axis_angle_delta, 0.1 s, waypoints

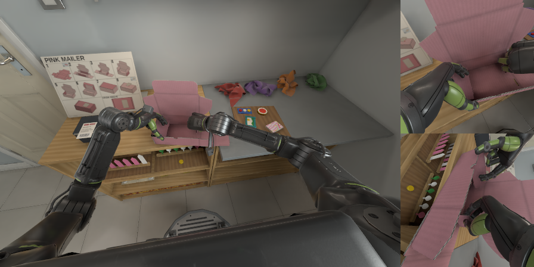R 529 -62 40, 59 -22 -78, 37 93 2, 0, tips 14 45 120, 22 57 124, 1 55 123, -10 43 56, -22 42 51. L 503 105 72, -7 -42 -90, -100 8 5, 77, tips 16 -1 125, 24 -93 125, 6 -94 126, -10 -41 67, -21 -39 59. Base. Head -8 52. Camera 94 -10 542, 61 -9 -79, -14 -99 0

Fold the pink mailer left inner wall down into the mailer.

right position: 0.0 -0.4 -1.2; rotation: -0.44 0.90 0.07 1.4; thumb: 0.7 3.1 -1.9; index: -0.2 -1.7 -0.8; middle: 0.4 -1.6 -0.8; ring: 0.0 0.0 0.0; little: 0.0 0.0 0.0
left position: 0.3 0.1 0.0; rotation: -0.76 -0.25 0.59 1.7; gripper: 7.6; thumb: 0.0 -0.1 0.0; index: 0.0 0.0 0.0; middle: 0.0 0.0 0.0; ring: 0.0 0.1 -0.1; little: -0.1 0.0 -0.1
base: 0.0 0.0 0.0
head: 0.1 -0.2
